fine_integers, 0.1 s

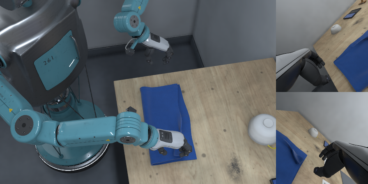R 709 -77 142, 13 5 -99, 79 59 14, 36, tips 15 21 124, 21 73 125, 4 72 125. L 472 199 139, 1 0 -100, -76 -65 0, 37, tips 15 -21 124, 21 -72 125, 4 -72 125. Camera 856 -437 1041, -34 44 -83, 81 58 -2
70933,-7746,14236,13637,27152,1579,3626,1480,2127,12440,2109,7258,12531,398,7247,12545,47187,19866,13948,-28554,13068,-108,3661,1519,-2067,12404,2101,-7224,12537,414,-7232,12524

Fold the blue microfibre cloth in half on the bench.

70825,-7790,14252,13633,27185,1556,3622,1488,2094,12433,2110,7252,12533,391,7261,12558,47087,19860,14040,-28573,13060,-13,3644,1527,-2076,12395,2104,-7203,12533,404,-7160,12501
